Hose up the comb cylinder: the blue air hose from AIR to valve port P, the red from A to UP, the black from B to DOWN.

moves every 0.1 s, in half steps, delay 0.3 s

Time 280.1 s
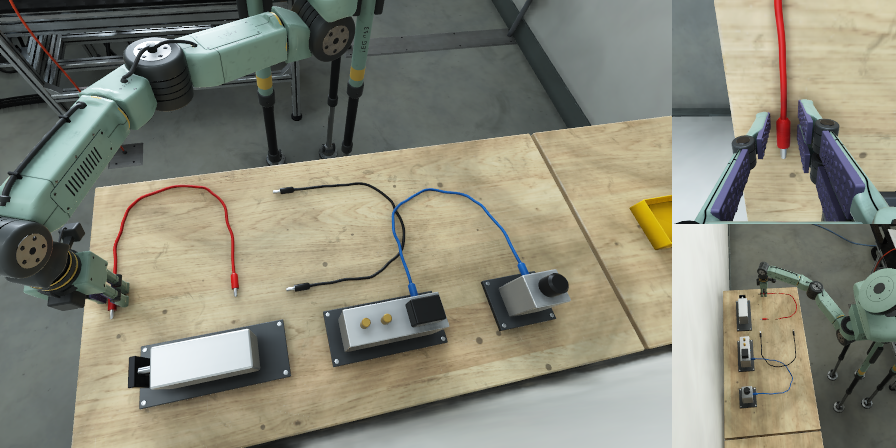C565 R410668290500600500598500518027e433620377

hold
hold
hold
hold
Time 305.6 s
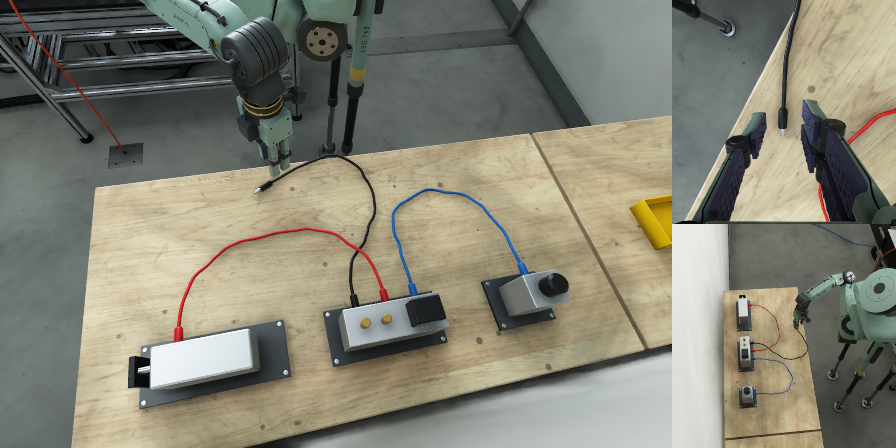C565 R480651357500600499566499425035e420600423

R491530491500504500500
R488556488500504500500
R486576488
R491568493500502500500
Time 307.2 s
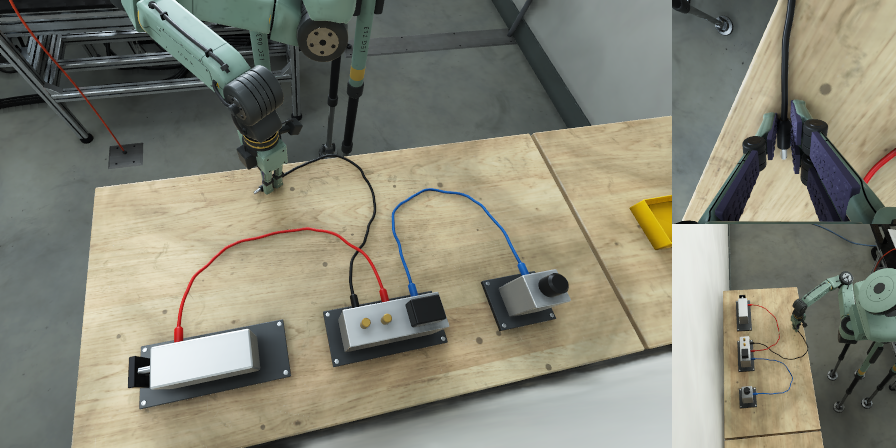C565 R477668354500600500564501423012e418607422

hold
hold
R499484496500498500500
R496464487500492500500
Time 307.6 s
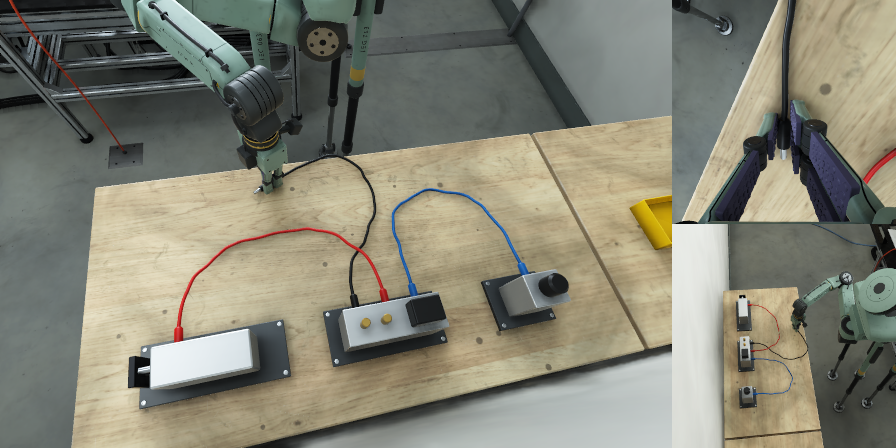C565 R477668354500600500564501423012e418607422

R490432470500472500500
R485412451500452500500e511480465
R478418422500436500500e513490441
R471440396500430500500e516502420
R466470377500426500500e521516406
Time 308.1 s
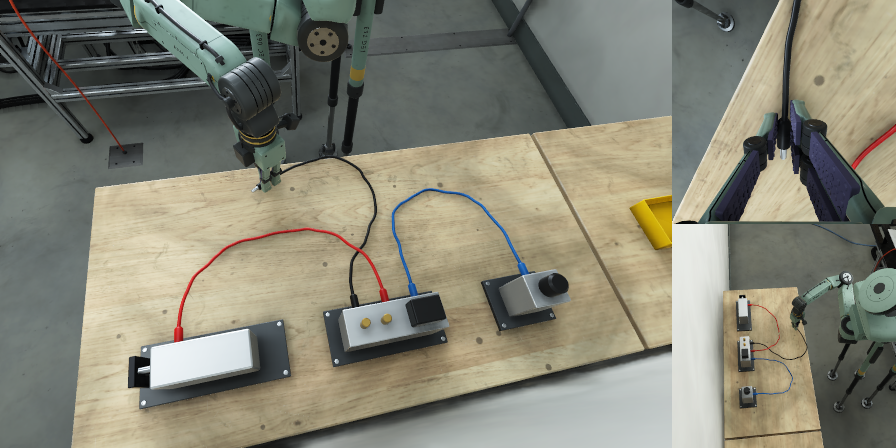C565 R476661351500600500570500428011e418606420

R465494371498426502500e525524405
R465512375498426502500e528524413
R469518386498432502500e533498428
R475516415498450502500e528490450
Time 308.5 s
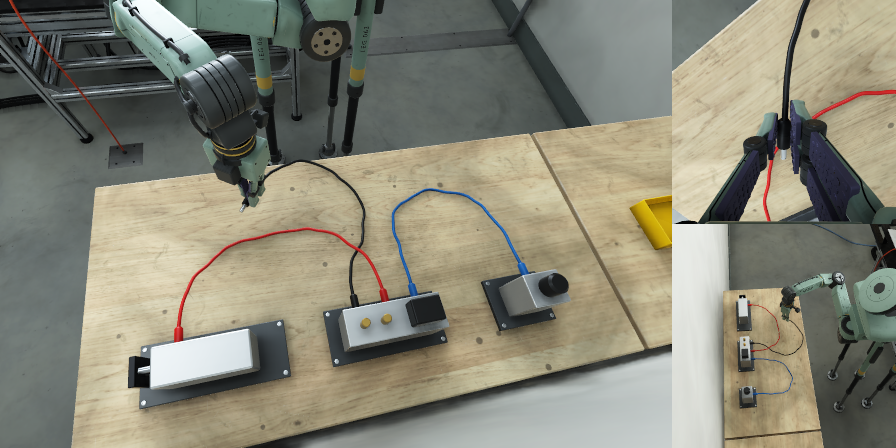C565 R471648332501600501595499468011e422606405

R484510445495470503500e519492469
R492508472496486501500
hold
R498502498500500500500
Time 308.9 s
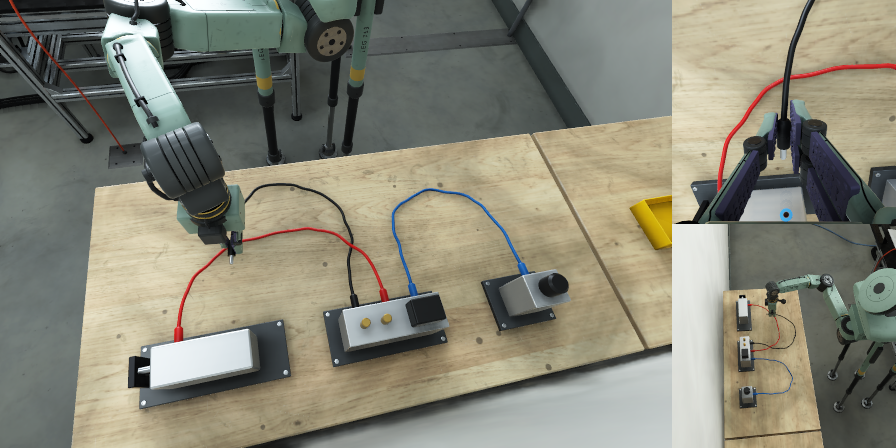C565 R465650310501600501599499513011e428607390

hold
hold
R505506479
R509510453
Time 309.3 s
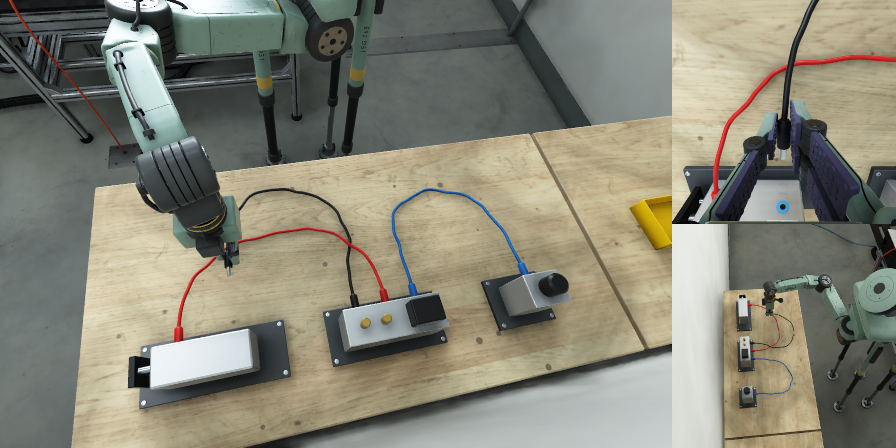C565 R463651306500600500598500519011e429607388

R516516424502498500500
R518516408e557506422
R517514414e557502430
R513506431
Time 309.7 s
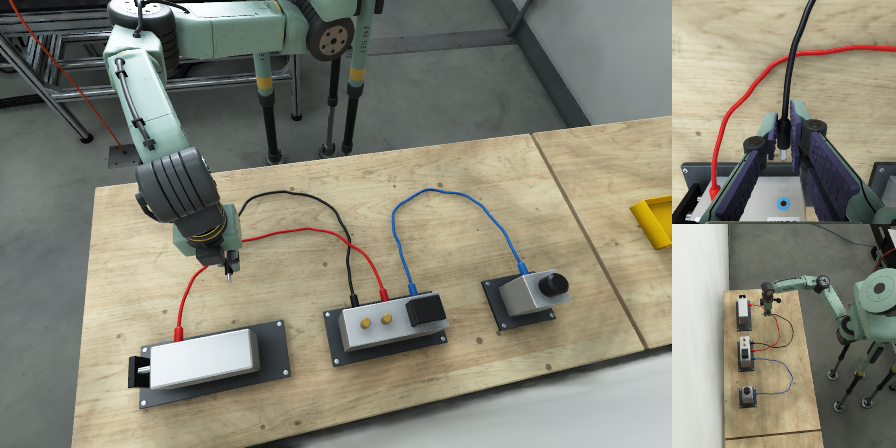C565 R464652302500600500598500519011e431608384

R509500457
R504498474
R503500482
R502500484
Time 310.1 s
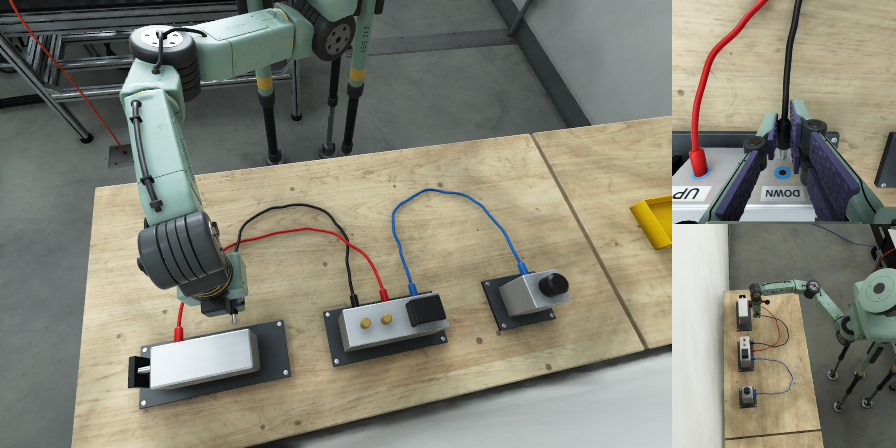C565 R468655285500600502598499519011e442610369

R504500488
hold
hold
R502500488
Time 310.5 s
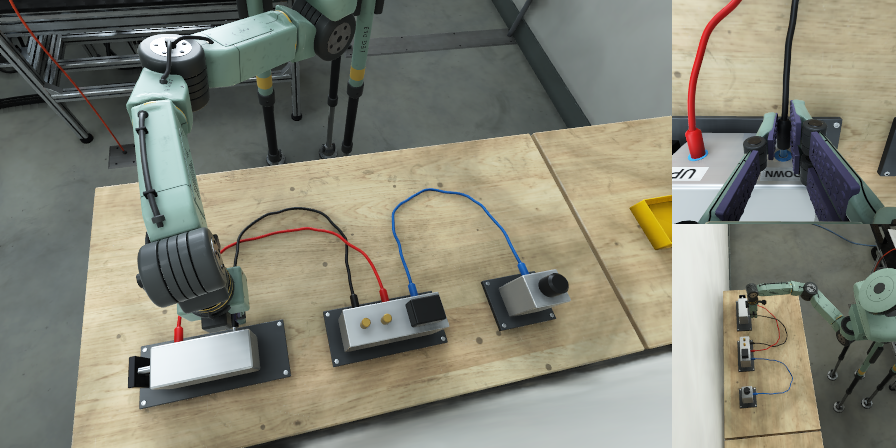C565 R468655281500600501598500520011e446610366

R503500480
R505500479
R505502479
R505502479
